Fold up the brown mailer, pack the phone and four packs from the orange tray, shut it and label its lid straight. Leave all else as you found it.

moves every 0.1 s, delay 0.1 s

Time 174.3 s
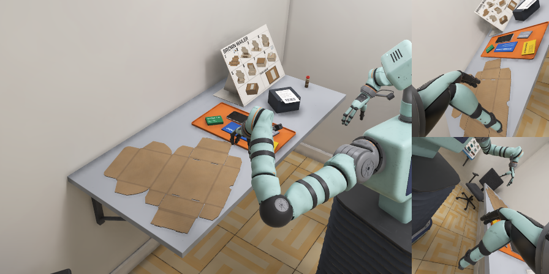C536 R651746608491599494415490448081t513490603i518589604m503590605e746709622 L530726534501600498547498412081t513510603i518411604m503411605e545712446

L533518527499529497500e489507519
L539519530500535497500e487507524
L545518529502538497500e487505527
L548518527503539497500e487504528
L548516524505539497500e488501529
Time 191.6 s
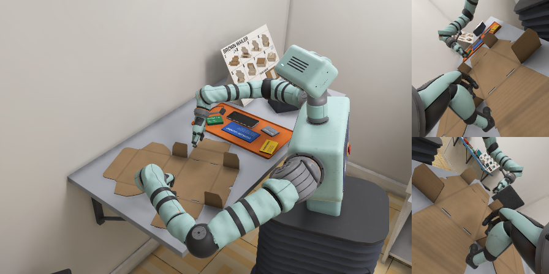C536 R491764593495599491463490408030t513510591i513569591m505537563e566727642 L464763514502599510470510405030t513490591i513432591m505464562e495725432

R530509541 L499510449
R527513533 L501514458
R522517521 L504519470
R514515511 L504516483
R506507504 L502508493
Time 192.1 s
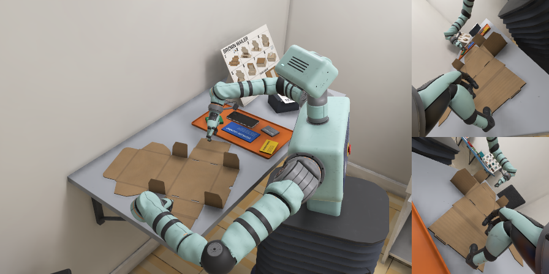C536 R505771610495599490463489408030t513510591i513569591m505537563e584726648 L464771493503599510470511405030t513490591i513432591m505464562e505725417

R502501501
hold
hold
R501488499
R500477499
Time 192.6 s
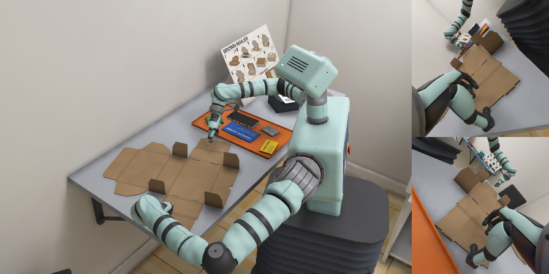C536 R506772610496599490463490408030t513510591i513569591m505537563e585727648 L464772492503599510470510405030t513490591i513432591m505464562e506725416

R498468498
R494464494
R483475483
R471488474
R466495469500499500500
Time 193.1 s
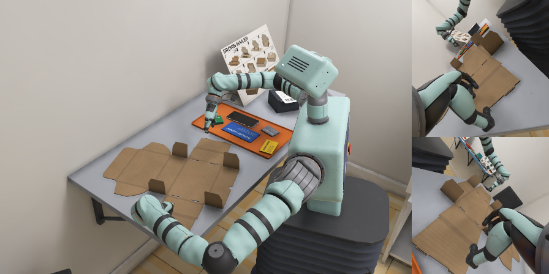C536 R500758605496599490463490407030t513510591i513569591m505537563e580720649 L465772492503599510470510405030t513490591i513432591m505464562e506725417

R465497468
R465498468
R467500469500500501500
R472510473
R479522480500500501500
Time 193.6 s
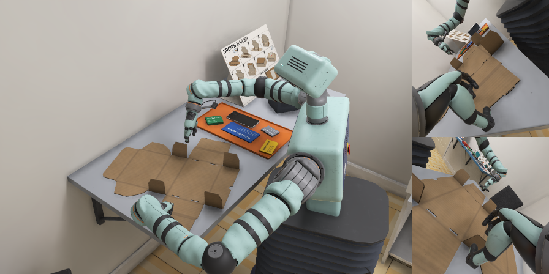C536 R480758588497599490465490407030t513510591i513569591m505537563e558723638 L464772492503599510470510405030t513490591i513432591m505464562e506725416

R489530489
R497533495
R501528498
R501519498
R499510494
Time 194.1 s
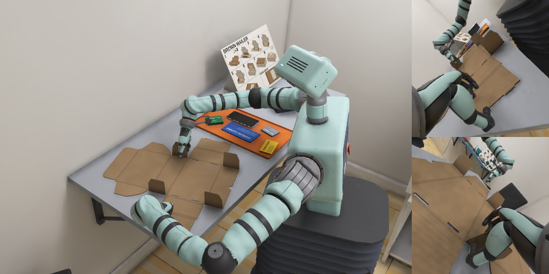C536 R476774583497599490465490407030t513510591i513569591m505537563e553733630 L464772492503599510470510405030t513490591i513432591m505464562e506725416

R497502490
R498499491
R499498494
R500498496
R500499496
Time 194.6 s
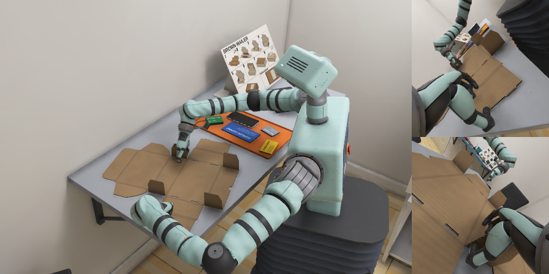C536 R474775579496599490465490407030t513510591i513569591m505537563e551733628 L464772492503599510470510405030t513490591i513432591m505464562e506725416

R500498496
R500498496
hold
R501498501
R503495506
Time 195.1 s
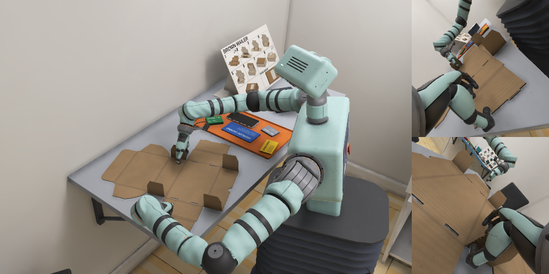C536 R474775578496599490465490407030t513510591i513569591m505537563e550733627 L464772492503599510470510405030t513490591i513432591m505464562e506725416

R505489509
R504473508
R505460507
R516469508e508482516
R528485512 L501497500
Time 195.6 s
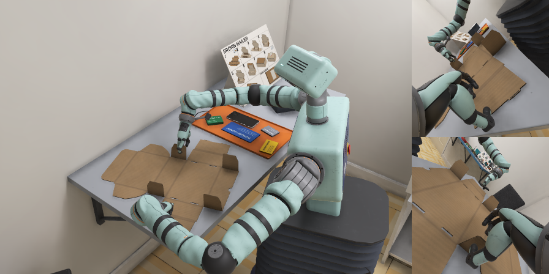C536 R477762582496599491464490407030t513510591i513569591m505537563e554726633 L464772492503599510470510405030t513490591i513432591m505464562e506725416

R535495521 L502491497
R538499529 L502487495500499500500
R537501536 L502496498
R535505540 L502507502
R531511539 L502508502
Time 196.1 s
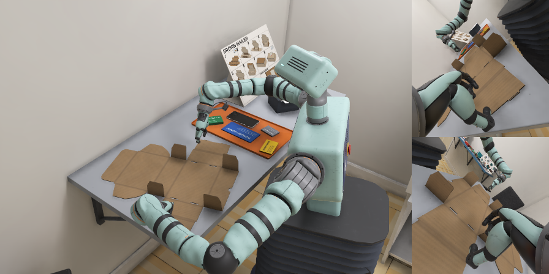C536 R495761596495599491464490407030t513510591i513569591m505537563e569725644 L465771490503599510471511405030t513490591i513432591m505464562e507724415

R526516535
R518522525
R510523514
R504514505
R501504501
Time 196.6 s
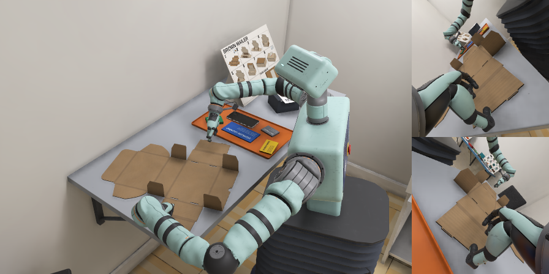C536 R505772610496599490465489407030t513510591i513569591m505537563e584727648 L465772491503599510471511405030t513490591i513432591m505464562e507725416

hold
hold
R501507499 L502507499
R500515499 L502515499500499501500
R500514498 L501514500
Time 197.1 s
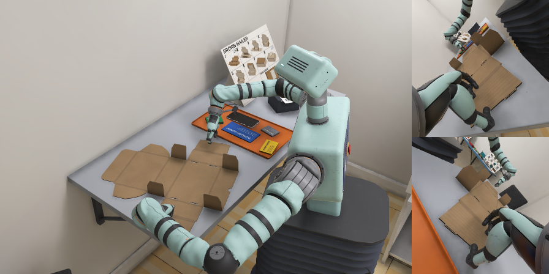C536 R505775610496599490465490407030t513510591i513569591m505537563e584728647 L465775491503599510471511405030t513490591i513432591m505464562e507726416

R500509498 L501509500500500500500
R500503497 L502503503
R500500494 L503500505
R499500493 L503500506
R498500494 L503499506
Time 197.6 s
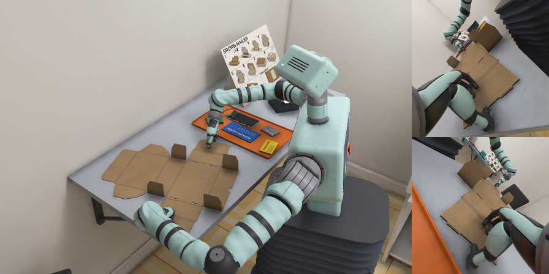C536 R504779608496599490464490407030t513510591i513569591m505537563e583731646 L466778492503599510472510405030t513490591i513432591m505464562e508729417

R499497496 L503496504
R500494497 L502493503
R500489497t499503499 L502489503t500497499
R500485496 L503486504
R500483493t499504498 L504483506t500496498
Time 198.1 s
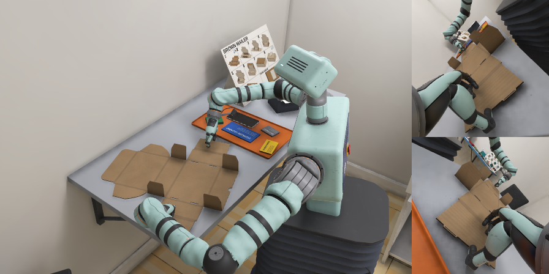C536 R503775607496600491464490407033t513507592i513569591m505537563e582729647 L466775493503599510472510405033t513493592i513432591m505464562e507727417

R499482490t499505498 L504481509t499495498
R497481486 L506481513t499494497
R495481481499499500500t499506497 L507481517
R493483477t500507497 L508484522t499493497
R493489475t500508497 L508490524t500493497
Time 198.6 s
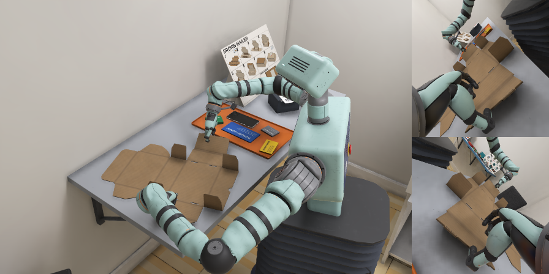C536 R502765602496600492465491407033t512507591i513569591m505537563e580725647 L468765498502600509472509405032t513492591i513432591m505464562e505723417

R495498484 L505498516t500494498
R498505495 L501504505
R501509505 L498509494
R503513512t501498500 L496513488t500502500
R504516513t501497501 L495516487t501504501
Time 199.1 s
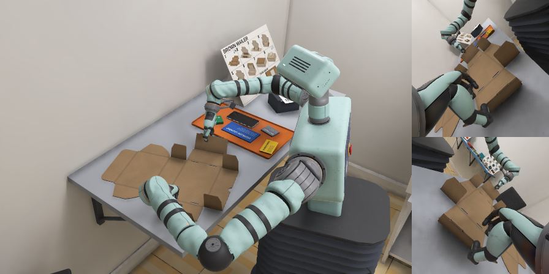C536 R501763600496600491465491407024t513516589i513569591m505537563e578724647 L469763500502600509472510405024t512484589i513432591m505464562e504722418

R504517512t500496501 L496518489t501505501
R504512511t500497500 L498518493
R504503510t500498500 L499515496t500501500
R503491506 L501508499
R503482500
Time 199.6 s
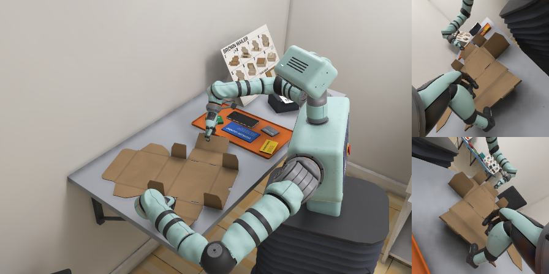C536 R503767606497599490465490407029t513511591i513569591m505537563e581726648 L466770496503599510472510405030t513490591i513432591m505464562e505725417

R502479488
R500481473
R496486462501501500500
R491491456501501499500
R488496454502501499500
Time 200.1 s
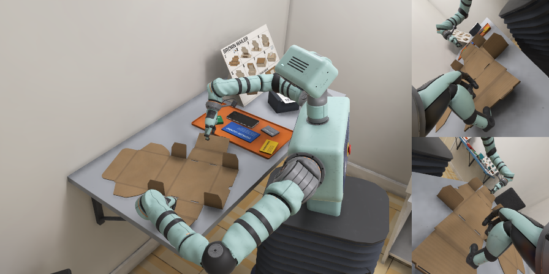C536 R502758593497600492464491407030t513510591i513569591m505537563e577722648 L467770496503599510472510405030t513490591i513432591m505464562e506725417

R487500454503501499500
R486501453502502499500
R486502453502502500500
R486502453503502500500
R485504454503502499500
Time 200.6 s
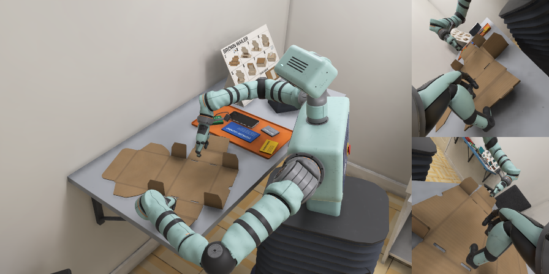C536 R493759568499600497462497408030t513510591i513569591m505537563e559724638 L467770496503599510472510405030t513490591i513432591m505464562e506725417

R487514459
R489524464501501500500
R492531473
R495534482
R499527491500500501500
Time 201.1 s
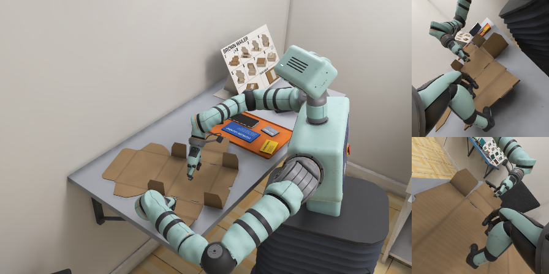C536 R486771548501600500460500408030t513510591i513569591m505537563e545730623 L467771496503599510472511405030t513490591i513432591m505464562e506725417

R501517498
R501512500
R501510501
R501506501
R501506501
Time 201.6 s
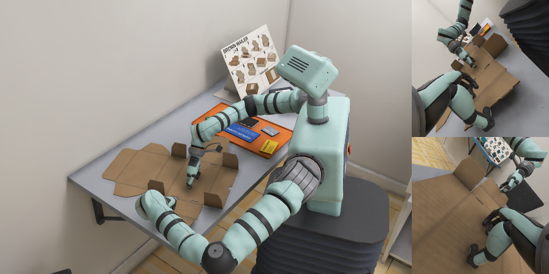C536 R486779546500600500460500408030t512510590i513569591m505537563e545735620 L467770496503599510472511405030t513490591i513432591m505464562e506725417

Rt501500500
Ri500500501
hold
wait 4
L497504492
L495509486
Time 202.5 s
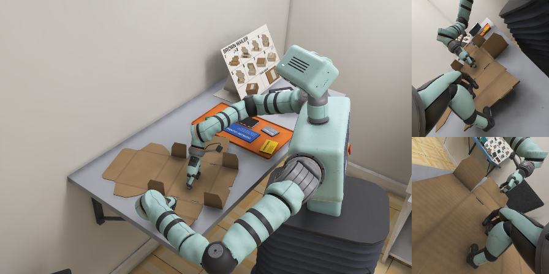C536 R486779546500600500460500408030t512510590i513569591m505537563e545735620 L467771495503599510472511405030t513490591i513432591m505464562e506725417

Rt501499501 L500507500
Ri499500502 L505500517
L507484524
Rt502500500 L508472523
Rt501500500 L508474523500499500500
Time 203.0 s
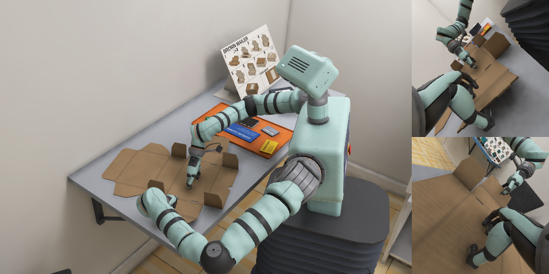C536 R486778546500600500460500408030t513510591i513568591m505537563e545735620 L468769500503599510472510405030t513490591i513432591m505464562e505726419

L508482524
Rt502500500 L509491527
L509498529
L507504526t500499500
L504510521e493507515
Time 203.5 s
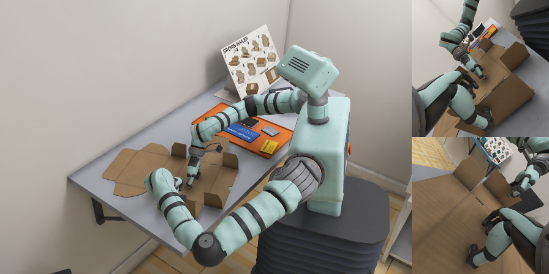C536 R486778546500600500460500408030t513510591i513568591m505537563e545735620 L473763514503599510472510404030t513490591i513432591m505464562e499725425

L503511515
Ri500501501 L503509511t499499500
L502505506
L500500501
Ri499502501 L498493492
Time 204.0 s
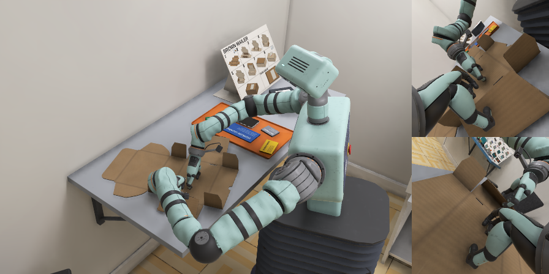C536 R486778546500600500460500408030t513510591i513568591m505537563e545735620 L474768520503599510472510404030t513490591i513432591m505464562e498728430

L496488484t499500500
L497492477504499499500
L498498472507497498500
L498501469508497498500t499500499
L498501470509497497500t500500499
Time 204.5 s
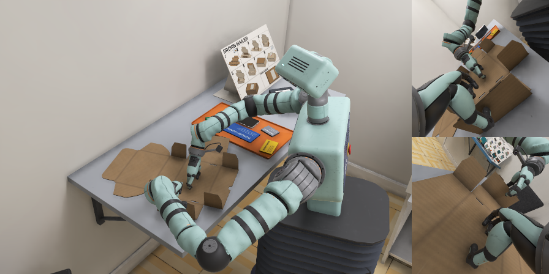C536 R486779546500600500460500408030t513510591i513569591m505537563e545735620 L472765509504598517475518405030t512490591i513432591m505464562e502726422

L498502476511498497500t501500500
L496503483512499497500
L497502491508500498500
hold
hold
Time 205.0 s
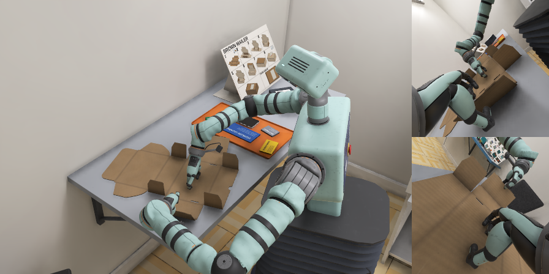C536 R486779546500600500460500408030t513510591i513568591m505537563e545735620 L471766499508594534479535409030t513490591i513432591m505464562e511730413

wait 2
Lt500497500i500503500
L501499501t501491500i501508500
Lt501487500i501512500
Li501512500
Li501512500
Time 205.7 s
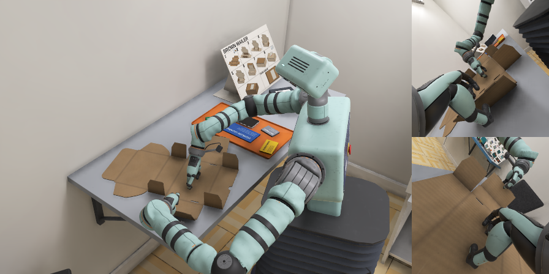C536 R486779546500600500460500408030t513510591i513568591m505537563e545735620 L471766499508594534479535409018t513482591i514439591m505464562e511730413

Li501505500
Rt502499499 Lt501497500i501505500
Lt501494500
Lt500502499i500503499
Lt500498497i501507497m500500498
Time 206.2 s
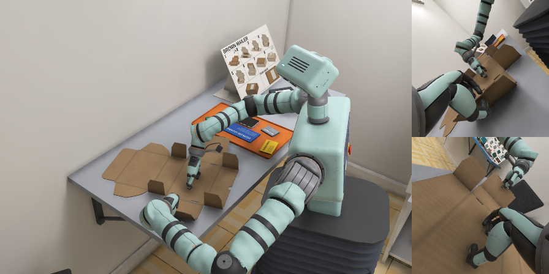C536 R486779546500600500460500408030t513510591i513568591m505537563e545735620 L471766499508594534479535409005t514474591i515450592m505464562e511730413

Lt501491494i502512493m500500497
Lt502487493i503513492
Lt501489495i501510495m500500497
Rt502499500 Lt501492497i500507498
Lt501494498i501506498m500500497
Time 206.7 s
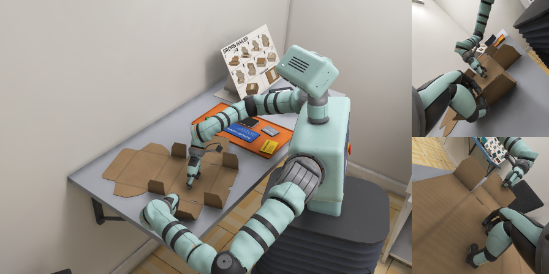C536 R486779546500600500460500408030t513510591i513569591m505537563e545735620 L471766499508594534479535409000t514470588i517458588m505463559e511730413

Lt501496498i500504498
Lt501495497m500500497
L500499501t502490494i502508494
L501498502498500500500t502488493i502510493
Ri499502502 L502494505492500501500t502486493i503512493m500499499
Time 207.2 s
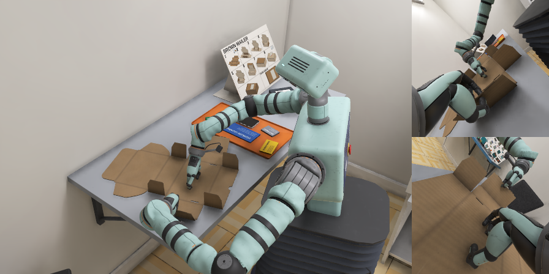C536 R486779546500600500460500408030t513510591i513568591m505537563e545735620 L471766499508594534479535409000t514471589i516458589m505463555e511730414

L503489509486500503500m500499499
L504484512484500504500i503512492m500499499
L504482513484500504500t502485492
L504482513485500504500
Rt503499500 L504482513488500503500
